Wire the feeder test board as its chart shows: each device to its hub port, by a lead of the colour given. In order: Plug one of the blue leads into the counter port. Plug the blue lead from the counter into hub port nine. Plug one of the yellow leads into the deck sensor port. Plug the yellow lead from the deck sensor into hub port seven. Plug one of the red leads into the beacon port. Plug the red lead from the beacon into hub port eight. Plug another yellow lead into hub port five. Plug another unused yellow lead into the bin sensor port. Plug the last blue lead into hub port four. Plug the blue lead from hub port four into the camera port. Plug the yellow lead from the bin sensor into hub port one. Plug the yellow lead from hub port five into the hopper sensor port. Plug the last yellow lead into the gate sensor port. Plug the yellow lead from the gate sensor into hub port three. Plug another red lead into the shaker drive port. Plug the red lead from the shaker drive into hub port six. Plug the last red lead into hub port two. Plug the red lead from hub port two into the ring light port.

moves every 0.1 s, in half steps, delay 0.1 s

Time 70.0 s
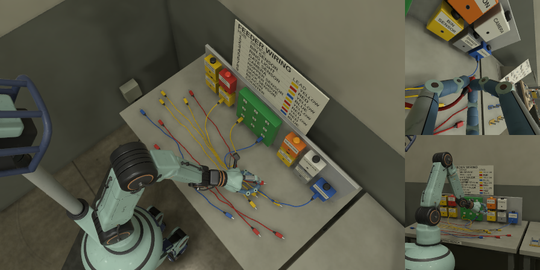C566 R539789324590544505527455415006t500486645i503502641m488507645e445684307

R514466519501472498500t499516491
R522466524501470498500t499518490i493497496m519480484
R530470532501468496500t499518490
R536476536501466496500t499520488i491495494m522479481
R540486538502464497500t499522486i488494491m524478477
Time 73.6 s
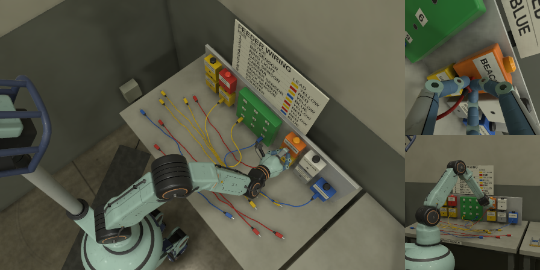C566 R568787353567539563573454450005t500487644i503502641m488508645e468699304

hold
R499500497
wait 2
Rt500511494i491494493m514490491
Rt500501500i499500500m501500500
Rt500498500i502501500m498501500
Rt500497500i503502500m498501500
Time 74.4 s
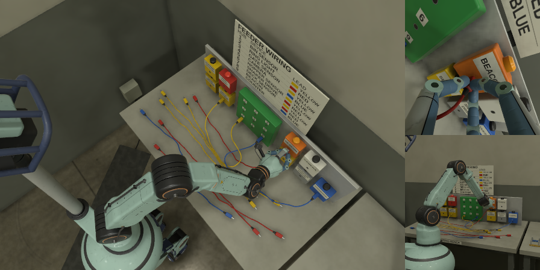C566 R568787352567538563573454450007t500485645i504502641m487509646e468698304

hold
hold
R492496497
R481490490t500501499
R460482488500496500500t500497501i505503505m501497501
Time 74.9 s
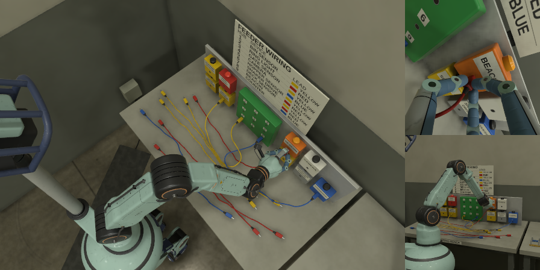C566 R567787352567539563573454450012t500483645i506504641m486510645e468698304

R438478492500490500500m501497501
R422482509499480502500i503502504m502497501
R414492529496468502500t500498501i499499502m504498500
R413502548496462502500m504498500
R414510561498460503500t500503499i497498498m504498498
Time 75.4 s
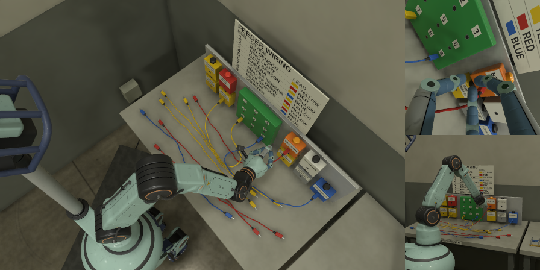C566 R548783354555540573581454464015t500479646i510506647m488507647e459691301

R419516569498462503500t500512495i487493491m513492492
R420522574496462502500t500504500i499500500m501499500
R425526577496464502500t500501502i503502503
R431526582496464502500t500499503i503503503
R435526584497464501500t500503501
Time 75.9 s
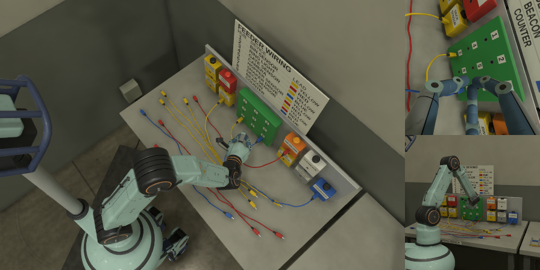C566 R526788374528544586589455494006t500485646i508504646m492504646e458691306

R432526585497464501500t500505500
R435526584497464501500t500507496i491495494m509495495
R440524583496466502500t500514492i481490487m518490488
R445524586497466501500t500500501i502501501m498501501
R446524589497466501500m497503502
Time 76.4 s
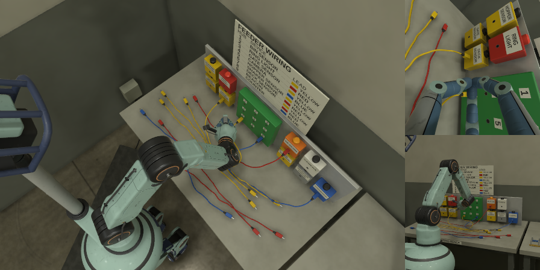C566 R508795397499547588586456524000t500491644i506502644m494502644e460697316

R448524590497466501500
R449522591497464501500
R451526592497464501500
R453532589498464499500
R456536584498472499500
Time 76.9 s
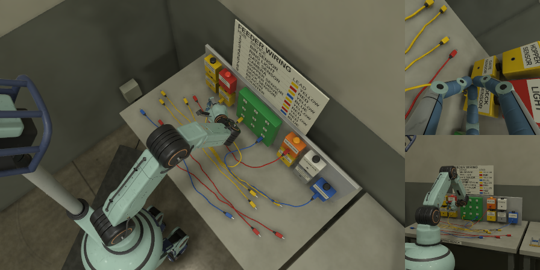C566 R493802421471549582573457552004t500490647i509504646m492505646e463708330

R460536574498484499500
R469532558
R479528539
R490520519
hold
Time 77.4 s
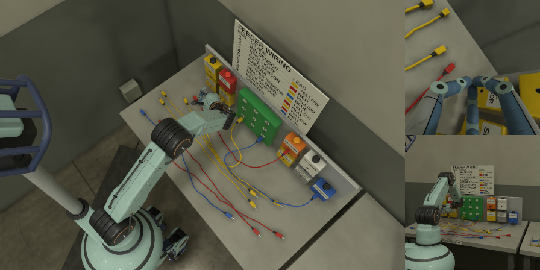C566 R484811437462550578567457561004t500490647i509504646m492505646e464720342

hold
hold
hold
R491504503500498500500
R478510507500496500500
R466520511500496500500
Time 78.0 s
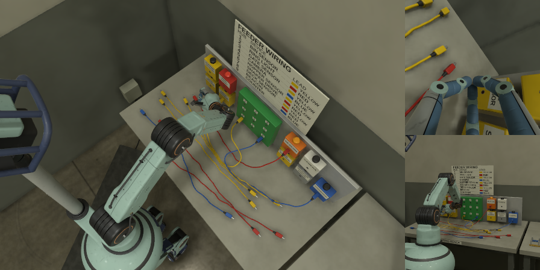C566 R483812438462550578567457560004t500490647i509504646m492505646e463721343

R461530512500494500500
R468542512500494500500
R478548512500496500500
R487542508500498500500
R495530504t500494500i505504500m495503500
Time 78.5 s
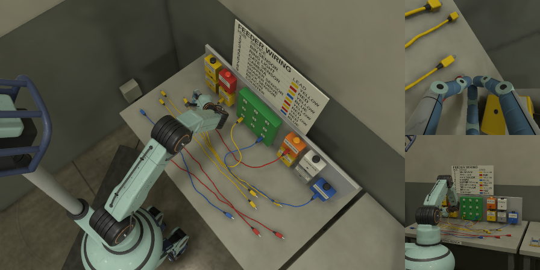C566 R475821441458550576564457564004t500490647i509504646m492505646e462726348

R500516500t500488500i510507500m489506500
R501508498
R501508498
R500514500
R500514500
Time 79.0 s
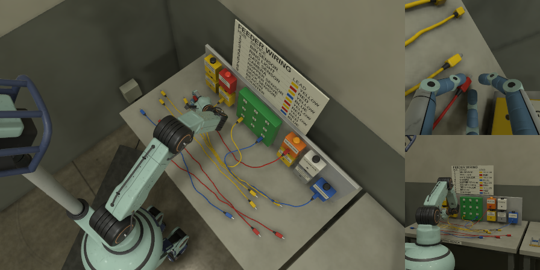C566 R474826441458550576564457564026t500478647i518511646m482510646e463730349

R500512500t500501500i500499500
R502510501t500504498i495497498m505498498
R500508500t500505500i496498500m503498500
R500506500i497498501m503498501
R500506500t500502501i499499501m502499501
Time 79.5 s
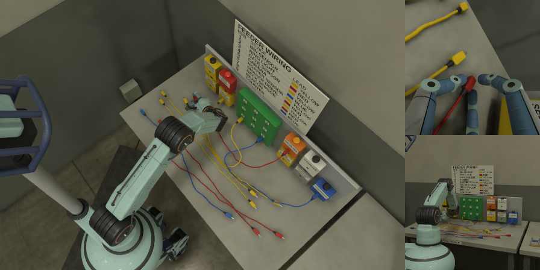C566 R474829441458550576564457564020t500482646i515509646m484510646e464732350

Rt500503499i495497498m504497499
Rt500506497i491495495m507495496
Rt500507497i490494495m509494495
Rt500512494i487492492m514490491
R500500500t500511495i491495494m512490492
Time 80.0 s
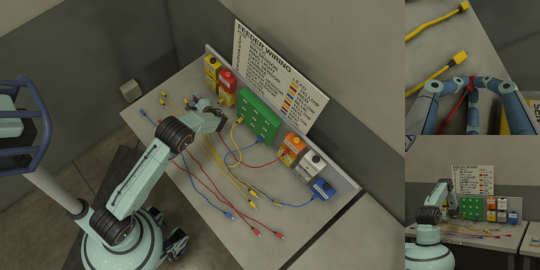C566 R474829441458550576564457564009t500486645i506504642m488510645e464732350

R500496500m512489492
R500490500i493496496
R500480500
R500470500
R498458499
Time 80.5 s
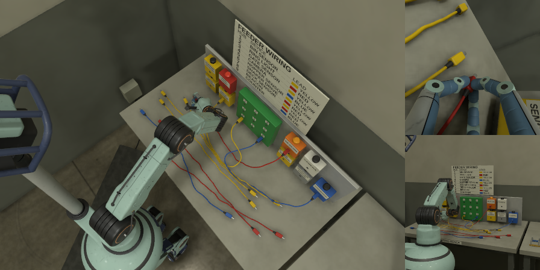C566 R474827441458550576564457564007t500486645i505503642m488509645e463731349

R498452499
R498456499
R499466497m512488492
R501482498
hold
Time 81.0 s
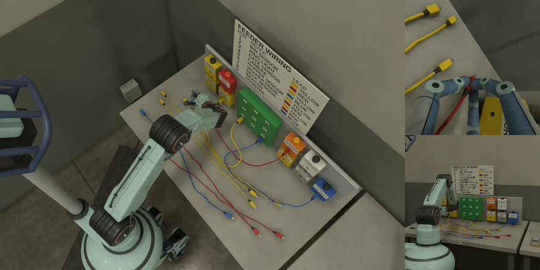C566 R474817441458550576564457564007t500486645i505503642m488509645e461723347

hold
hold
R502486497
R508470491500502500500t500511494m511487492
R516456479502512501500
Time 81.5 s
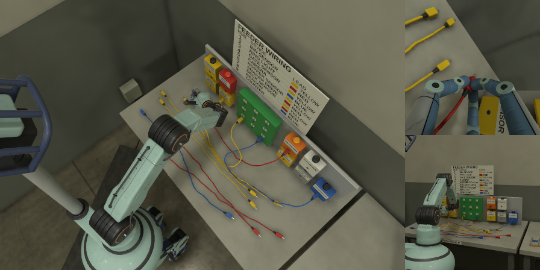C566 R475814440458550576564457564007t500486645i505503641m488509645e461722346

R520448470502522501500
R522444459502530501500
R525442452502536501500
R528446447504536501500
R532450444504538501500
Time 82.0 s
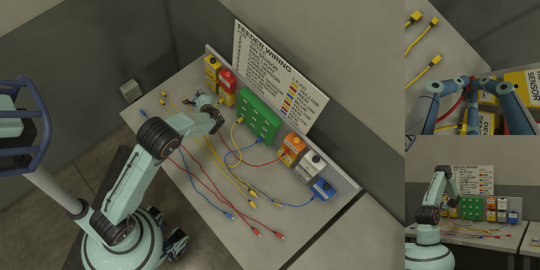C566 R481799430478548585578456545007t500486645i504502641m487508645e456707336

R538458443502536501500t500512494m513486491
R541462441502536501500t500514492i492495495m515485489
R544468438503538499500t499512494i496497497m512487491
R545476432503538499500t499513493i494496496m514486490
R544490431503538499500t499515492i492495494m516485488
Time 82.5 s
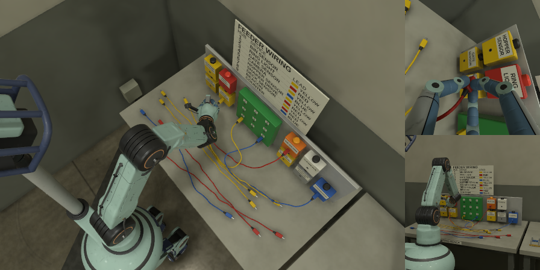C566 R493789414509545589588455514006t500486645i504502641m487508645e448693324

R541502434503538499500t499517490i490494492m518483486
R542514437504538498500t499517490
R544526438504538498500t499517490i490494493
R545536443501538498500
R544542448501538498500
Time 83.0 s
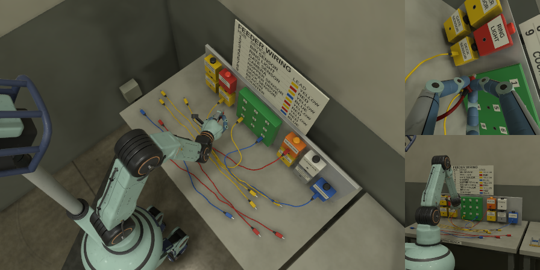C566 R506792396539542582587455481006t500486645i503502641m487508645e447689318

R544548455502538497500
R545554460502540497500
R548558472502538497500t499517491i491495494
R550562483502536497500
R553562496501524498500
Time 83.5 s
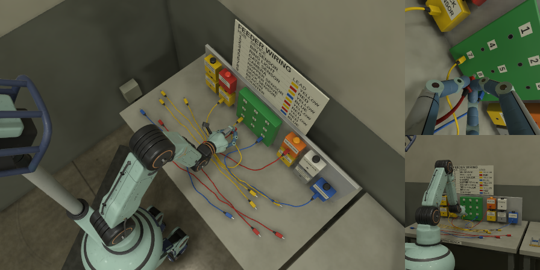C566 R519805384566540564575454452005t500486645i503502641m487508645e454697325

R551558507501512498500
R542542513t499517490i492495494m518482485
R531524515
R515510510t499515492i495497497m515484488
Rt500512494i494497496m515491491
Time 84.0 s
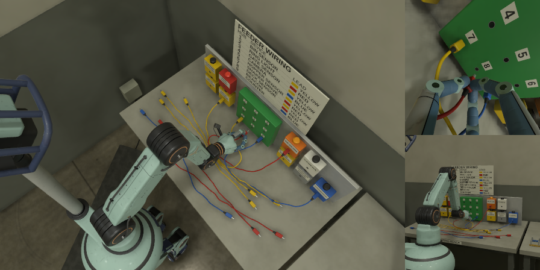C566 R530817386571539559570454446005t500486645i503502641m487508645e463710333

hold
R500500500
hold
R507500507
R516500515
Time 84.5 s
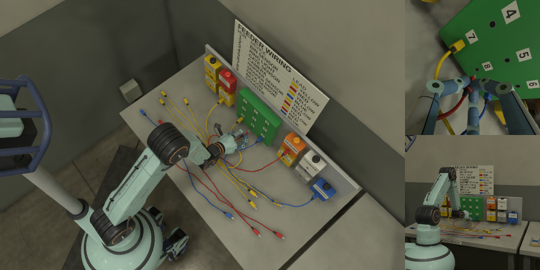C566 R530817387571539559570454446006t500486645i504502641m488509645e463710333

R516500515
R511500509
R508500506
R510500507
R511500509
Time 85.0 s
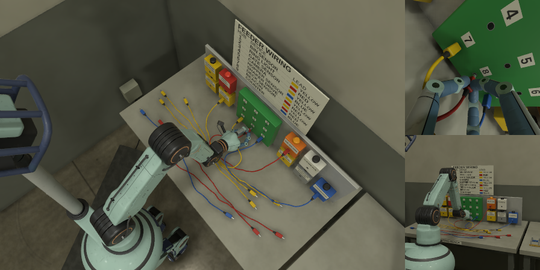C566 R534817390571539559570454446006t500486645i504502641m488509645e464712334

R511502509
R512502510i493496496m515489491
R514502512t500514493i491494494m518488489
R514500512t500516492i489493493m520487487
R516502513t500517491i488493492m521486486
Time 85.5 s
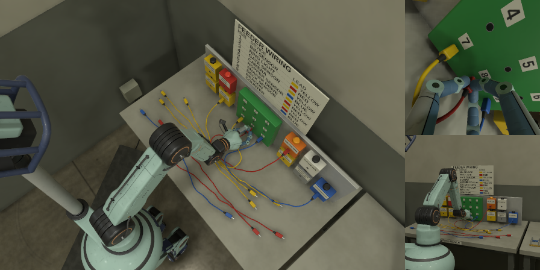C566 R536817391571539559570454446005t500487645i503502641m488509645e465712334

R514502512i488493491
R509502508
R506502506
R501500503
R498500499
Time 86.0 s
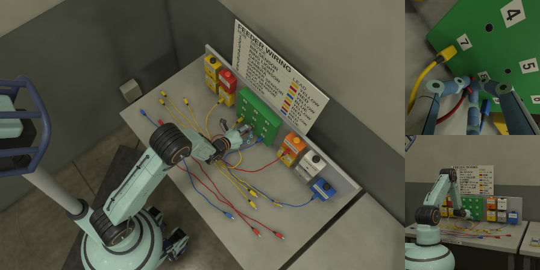C566 R536817392571539559570454446005t500487645i503502641m488509645e465713334

R497500498
hold
Rt500511494i494496496m514489491
hold
Rt500513493i492495494m517488489
Rt500511494i493495495m515489490
Rt500506497i497498498m507494496
Rt500499500i501500500m499500500
Rt500498500i502501500m498501500
Rt500496500i503502500m497502500
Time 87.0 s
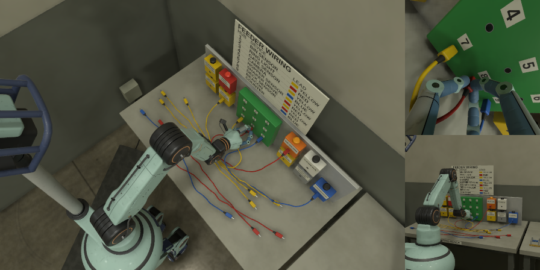C566 R536817392571539559570454446008t500485646i504503641m487510646e465712334

hold
hold
Rt500499500i506503502m499499500
Rt500498501i508504504
R494494494i508504504m499499501
R486488486i506503503m499499501
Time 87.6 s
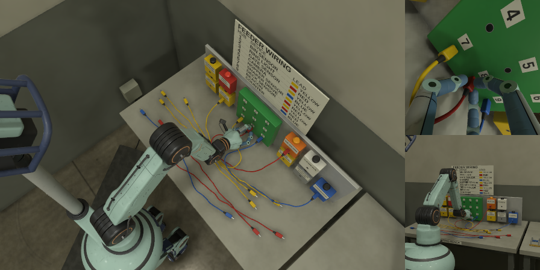C566 R536817391571539559570454446017t500482646i511506643m484511646e464712334

R477482477500508500500t500499500
R471478471500518500500t500501500i501501501m501499500
R472478470499526502500t500505500i497498501m504497500
R477480470499532502500m504497500
R479482470499536502500t500505500i496497500m504497500
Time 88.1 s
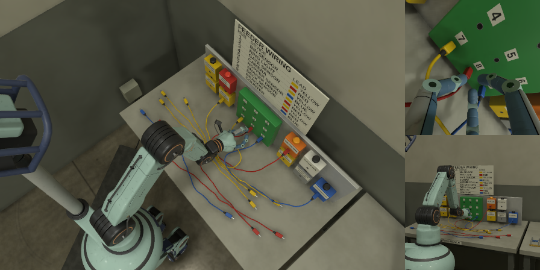C566 R529811384578539548562454436018t500483647i515509647m485509647e457705334

R482486469498538503500t500505500i495497500m505497500
R486486467498538503500t500505500m505498500
R487490465499538502500t500505498i493496496m507496496
R490494465499538502500t500501500i497499499m502499499
R493494467499538502500i500500501
